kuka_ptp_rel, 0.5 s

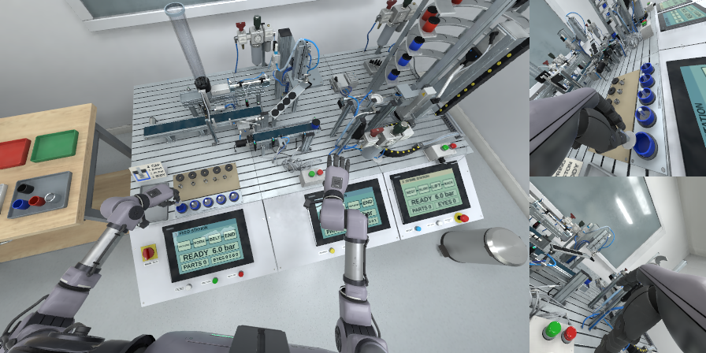R joints -9 6 114 164 35 -167, 523 -216 210, 56 -21 -80, 82 -2 57, 96, tips 15 -12 123, 26 105 124, 5 106 125, -16 106 122, -40 102 103. L joints -22 46 105 64 -45 -35, 364 419 91, 2 -1 -100, -82 58 -2, 2, tips 15 -39 125, 21 -57 126, 5 -54 125, -11 -41 61, -27 -39 55. Torso joints 599. Base. Camera 215 6 886, 36 4 -93, 11 -99 0

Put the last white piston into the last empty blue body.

R: PTP_REL {A1 -0.10, A2 -0.05, A3 0.05, A4 -0.03, A5 -0.03, A6 0.00}
L: PTP_REL {A1 -3.24, A2 0.75, A3 1.88, A4 -0.72, A5 2.34, A6 1.11}
L: GRIP(0.0)
L: SET_ring({ring_x -0.1, ring_y -0.8, ring_z -2.0})
L: SET_little({little_x -0.3, little_y 0.0, little_z -2.0})
